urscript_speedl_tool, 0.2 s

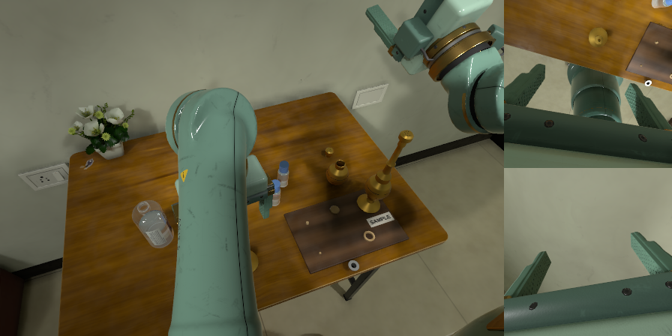R 187 163 448, -42 -31 86, -2 94 33, 110. L -46 421 216, 0 100 0, 93 0 38, 110. Camera 678, -2 79 61, 100 2 0

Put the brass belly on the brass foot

speedl(in_tool([-0.127, 0.008, 0.012, 0.09, -1.08, -0.38]), a=5) # right
rq_move(0) # right
speedl(in_tool([0.000, 0.000, 0.000, 0.00, 0.00, 0.00]), a=5) # left
rq_move(0) # left
